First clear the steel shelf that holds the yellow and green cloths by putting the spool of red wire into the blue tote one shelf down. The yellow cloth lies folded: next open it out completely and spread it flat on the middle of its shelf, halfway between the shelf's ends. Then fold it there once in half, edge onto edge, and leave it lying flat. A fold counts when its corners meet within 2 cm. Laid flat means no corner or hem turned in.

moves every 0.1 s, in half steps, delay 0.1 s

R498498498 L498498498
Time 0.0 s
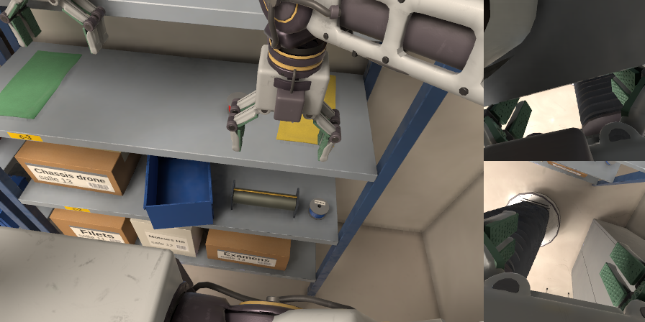C552 R518595328500600500599500487112e576529246 L427587376500600499599500488112e338545332

L499498496502500498500
L498498491508500500500
L495496485515500499500
L495496476521500497500
L495496476521500497500
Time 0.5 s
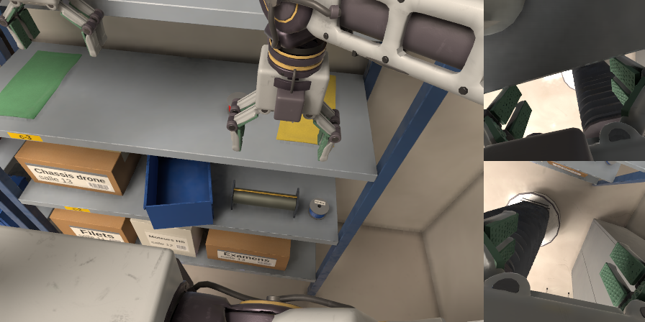C552 R518595328500600500599500487112e576529246 L426587374500600506599500488112e336545331

L496496481517500498500
L498496491509500498500
hold
hold
L498498498
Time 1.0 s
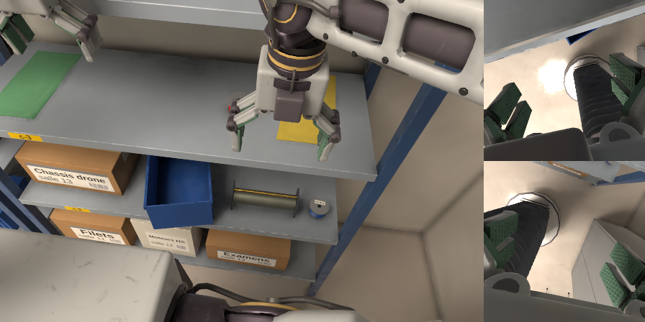C552 R518595328500600500599500487112e576529246 L426587372502599516599500488112e332545327

hold
R499496496
hold
L497496493
hold
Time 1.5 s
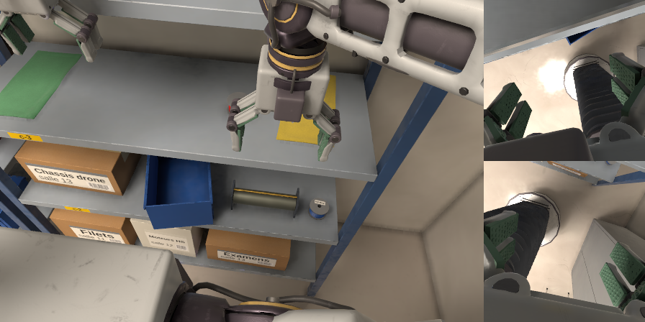C552 R518595328500600500599500487112e576529246 L426587371502599516599500488112e331545327

L497496495
hold
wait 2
R498500498 L498500498
R498508498e499508504 L498508498e502506500
R498518498e499520504 L498518498e502518500
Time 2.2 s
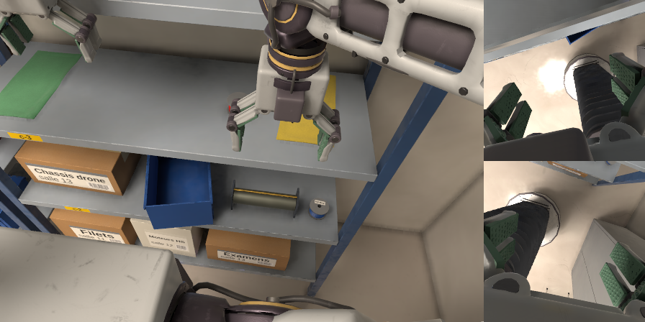C552 R518596328500600500599500487112e576529246 L426587371502599516599500488112e331545327

R499530496e497532503 L498528498e504532501
R498536498e497538503 L498536498e503542503
R498546498e499544506 L498546498e502548502
R498554498e501546506 L498554498e501552504
R498548498e501544506 L498548498e501548504
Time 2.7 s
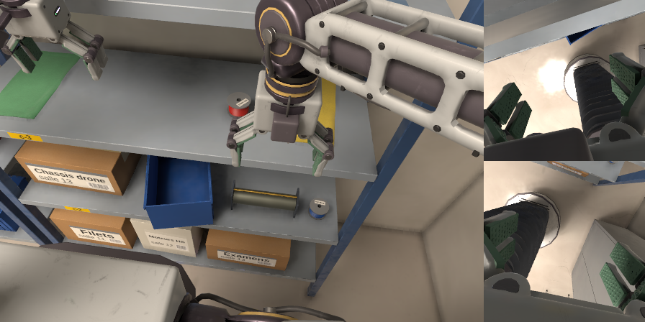C552 R518606328500600500599500487112e576538246 L426597371502599516599500488112e331553327

R498540498e499542504 L498542498e502544502
R498536498e499542504 L498538498e502542500
R499540496e499542504 L498538498e503544503
R501542496e499540504 L500540498e503544503
R500538498e497540503 L500540498e503542503
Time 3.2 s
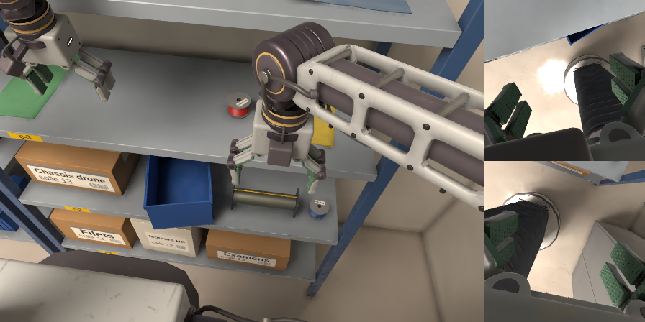C552 R518618328500600500599500487112e576549246 L426609371502599516599500488112e331565327

R498538498e497540503 L498540498e502544502
R498540498e499540506 L498540498e502544502
R498540498e499540506 L498540498e502542502
R498540498e499540506 L498540498e502542502
R498536498e499540504 L498536498e502542502
